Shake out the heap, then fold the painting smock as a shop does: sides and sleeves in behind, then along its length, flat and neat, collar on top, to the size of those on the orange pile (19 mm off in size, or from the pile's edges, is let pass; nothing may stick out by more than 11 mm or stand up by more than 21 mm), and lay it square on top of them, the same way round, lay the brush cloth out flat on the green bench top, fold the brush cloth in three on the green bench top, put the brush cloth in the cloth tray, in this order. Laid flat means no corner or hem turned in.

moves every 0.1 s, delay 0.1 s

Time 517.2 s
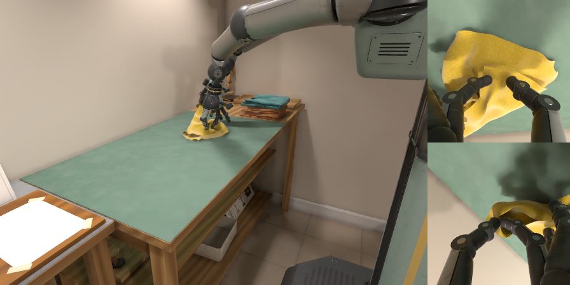C521 R485574572448584516542541419000t500493646i523578645m500509648r477578645e589477560 L496586524486599510433498426019t500520644i523399630m500483645r477401633e526490449

L500505498
L501506499
L501506498r500496496
hold
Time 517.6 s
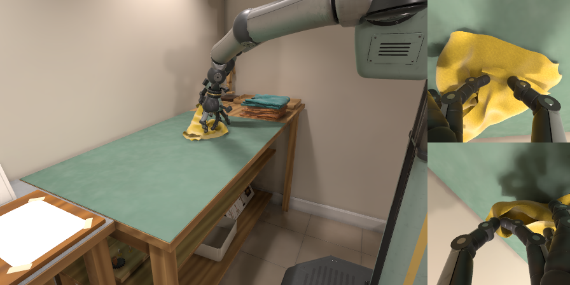C521 R485574571448584516543541420000t500493646i523578645m500509648r477578645e589477560 L495589524486599510432498426025t500522645i523398629m500479647r477402633e528492451

hold
Lr500494494
L501499498
hold
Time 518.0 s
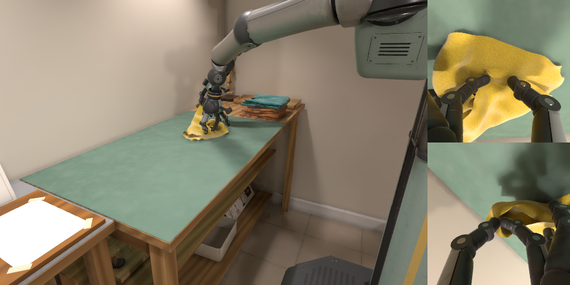C521 R485574571448584516543541420000t500493646i523578645m500509648r477578645e589477560 L495591524486598510432498426025t500522645i523398629m500480646r477402633e528493451

Lr500496496
hold
hold
hold
L501499496
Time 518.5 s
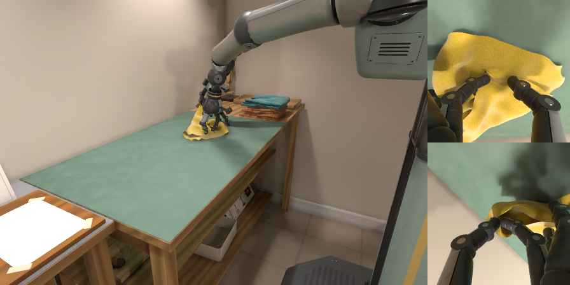C521 R485574571448584516543541419000t500493646i523578645m500509648r477578645e589477560 L495591524486598510432498426025t500522645i523398629m500479646r477401633e528493451

Lr500496496
hold
L502498498
hold
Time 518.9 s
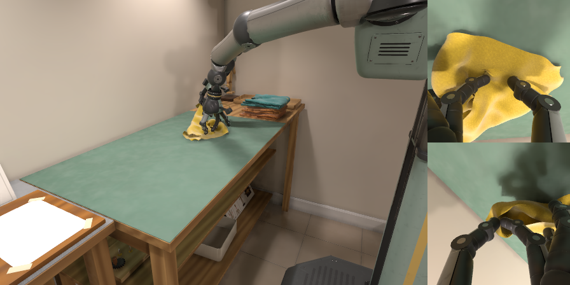C521 R485574571448584516543541420000t500493646i523578645m500509648r477578645e589477560 L495591523486598510432498426025t500522645i523398629m500479646r477402633e528493451

L501499498t500496500m500503500
L501500498t500495500m500505500
L502501498t500495500
Lt500495500m500505500
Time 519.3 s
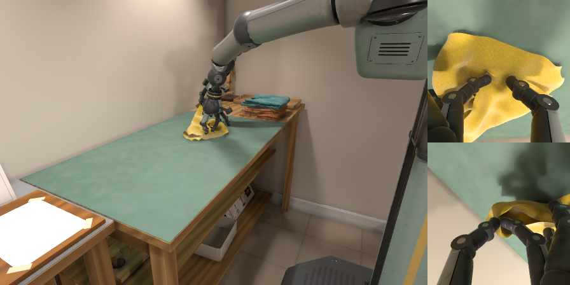C521 R485574571448584516543541419000t500493646i523578645m500509648r477578645e589477560 L495591524486598510432498426019t500519645i523398629m500482647r477402633e528493451

L501499497t500495500m500505500
Lt500495500m500505500
Lt500495500m500505500
Lt500495500m500505500
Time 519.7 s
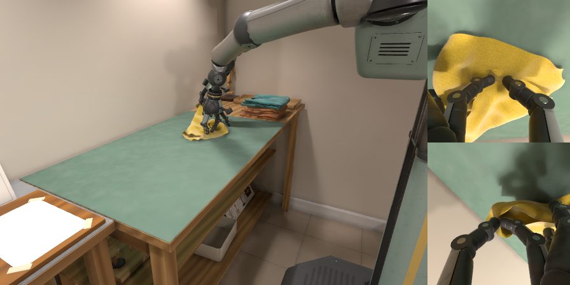C521 R485574571448584516542541419000t500493646i523578645m500509648r477578645e589477560 L495591524486598510432498426008t500514645i523398629m500488647r477402633e528493451

Lt500495500m500505500
Lt500495500m500505500
Lt500495500m500505500
Lt500495500m500505500
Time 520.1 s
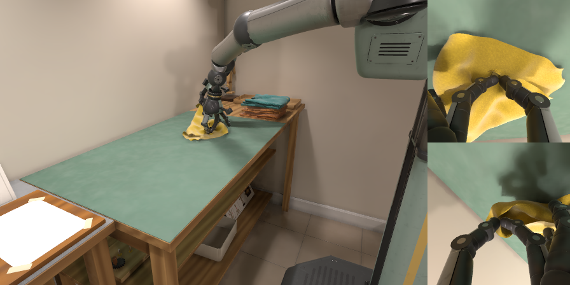C521 R485574571448584516543541419000t500493646i523578645m500509648r477578645e589477560 L495591524486598510432498426000t500509645i523398629m500493647r477402633e528493451

Lt500494500m500506500
Lt500498499m500503499
Lt500487494i500501501m500520490r500497498
Lt500476486i500503503m500535477r500501500
Lt500470479i500506505m500544465r500504503
